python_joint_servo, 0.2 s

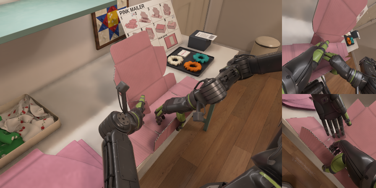R joints 52 14 -81 115 16 -91 71, 391 65 15, 6 2 -100, 95 30 6, 57, tips 15 12 125, 20 84 125, 4 85 125, -12 78 122, -28 80 109. L joints 40 57 -51 105 115 -52 46, 406 106 110, -48 -85 -24, -80 31 52, 30, tips 55 -104 75, 27 -143 97, 5 -153 102, -18 -145 97, -40 -123 85. Torso joints 341. Base. Camera 135 528 596, 50 -58 -64, -76 -65 0
right.servo_j([0.904, 0.238, -1.419, 2.001, 0.278, -1.592, 1.247])
right.gripper.move(0.057)
right.move_thumb(0.015, 0.012, 0.125)
right.move_index(0.020, 0.084, 0.125)
right.move_middle(0.004, 0.085, 0.125)
right.move_ring(-0.012, 0.078, 0.122)
right.move_little(-0.028, 0.080, 0.109)
left.servo_j([0.702, 0.995, -0.898, 1.829, 2.001, -0.914, 0.797])
left.gripper.move(0.030)
left.move_thumb(0.055, -0.104, 0.075)
left.move_index(0.027, -0.143, 0.097)
left.move_middle(0.005, -0.153, 0.102)
left.move_ring(-0.018, -0.145, 0.097)
left.move_little(-0.040, -0.123, 0.085)
torso.move(0.341)
base.move(0.000, 0.000, 0.000)

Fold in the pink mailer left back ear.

right.servo_j([0.896, 0.240, -1.421, 1.985, 0.295, -1.584, 1.242])
right.gripper.move(0.055)
right.move_thumb(0.015, 0.014, 0.125)
right.move_index(0.021, 0.081, 0.125)
right.move_middle(0.004, 0.084, 0.126)
right.move_ring(-0.013, 0.079, 0.122)
right.move_little(-0.028, 0.081, 0.109)
left.servo_j([0.693, 0.997, -0.869, 1.779, 2.076, -0.993, 0.715])
left.gripper.move(0.029)
left.move_thumb(0.055, -0.104, 0.074)
left.move_middle(0.004, -0.153, 0.102)
left.move_ring(-0.017, -0.145, 0.098)
left.move_little(-0.040, -0.123, 0.086)
